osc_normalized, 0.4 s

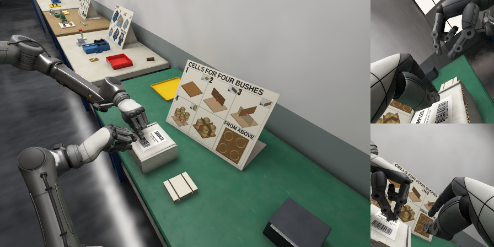R 460 -89 160, 74 -20 -64, 62 -16 77, 4, tips 16 36 134, 17 65 135, 7 47 80, -11 43 71. L 536 -40 108, -4 -57 -82, 6 82 -57, 0, tips 18 -47 133, 18 -56 136, 7 -48 67, -11 -47 60. Base. Camera 225 -533 624, 58 52 -63, 67 -74 0

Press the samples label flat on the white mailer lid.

[0.000, 0.000, 0.000, 0.000, 0.000, 0.000, 0.93, 0.000, 0.000, 0.000, 0.000, 0.000, 0.000, 0.000, 0.000, 0.000, 0.000, 0.000, 0.000, -0.006, -0.011, 0.001, 0.000, 0.000, 0.000, 1.00, 0.000, 0.000, 0.000, 0.000, 0.000, 0.000, 0.000, 0.000, 0.000, 0.000, 0.000, 0.000, 0.000, 0.000, 0.000]
